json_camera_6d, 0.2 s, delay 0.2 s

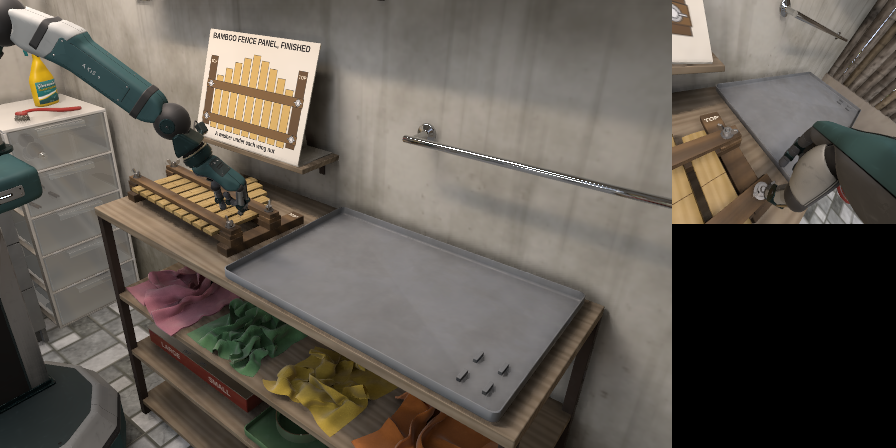R -240 -38 1226, -5 73 69, 92 30 -25, 17, tips 15 24 124, 15 69 125, 6 43 74. Base. Camera 650, 0 -89 -46
{"arm": {"position": [-0.240, -0.038, 1.226], "rotation": [0.383, -0.620, 0.685, 0.923, 0.296, -0.248], "gripper": 0.017, "thumb": [0.015, 0.024, 0.124], "index": [0.015, 0.069, 0.125], "middle": [0.006, 0.043, 0.074]}, "base": [0.000, 0.000, 0.000]}

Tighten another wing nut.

{"arm": {"position": [-0.240, -0.038, 1.226], "rotation": [0.383, -0.620, 0.685, 0.922, 0.296, -0.248], "gripper": 0.018, "thumb": [0.015, 0.024, 0.124], "index": [0.015, 0.069, 0.126], "middle": [0.006, 0.043, 0.074]}, "base": [0.052, 0.000, -0.002]}
